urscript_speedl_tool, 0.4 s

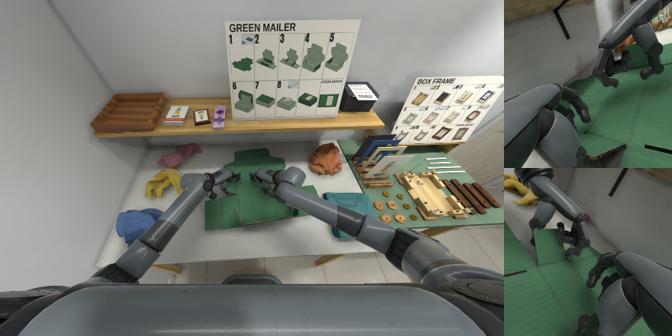R 33 679 407, -21 98 1, -61 -14 78, 24, tips 17 18 108, 27 74 109, 6 44 75, -13 40 66. L -88 691 419, 34 94 5, -55 25 -80, 18, tips 17 -23 108, 26 -69 109, 6 -44 75, -13 -40 67. Base. Head 0 53. Camera 715, 0 80 60, 100 0 0

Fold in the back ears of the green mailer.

speedl(in_tool([-0.048, -0.119, -0.029, 0.21, -0.38, 0.54]), a=5) # right
rq_move(158) # right
set_thumb([0.000, -0.015, 0.019]) # right
set_index([0.001, 0.013, 0.020]) # right
set_middle([0.000, 0.000, 0.000]) # right
set_ring([0.000, 0.000, 0.000]) # right
speedl(in_tool([0.000, 0.000, 0.000, 0.00, 0.00, 0.00]), a=5) # left
rq_move(214) # left
set_thumb([0.000, 0.000, 0.000]) # left
set_index([0.000, 0.000, 0.000]) # left
set_middle([0.000, 0.000, 0.000]) # left
set_ring([0.000, 0.000, 0.000]) # left
set_base([0.000, 0.000, 0.000])
set_head([0.00, 0.00])
